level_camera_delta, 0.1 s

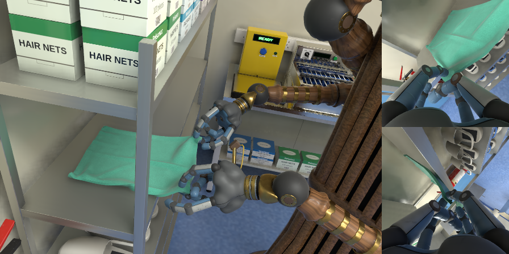R 91 581 856, -76 41 -51, 56 0 -83, 0, tips 0 34 122, 12 -1 179, 0 54 179, -5 0 174. L 47 577 608, -85 39 34, 37 -1 93, 18, tips 0 -34 122, 2 0 172, 0 -72 179, -14 0 181. Camera 1571, 6 54 84, 99 -12 0

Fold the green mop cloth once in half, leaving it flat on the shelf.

R500492500500500500501t500500500i485500491m500500500r506499497 L500492500t500500500i495500497m500500500r505500498
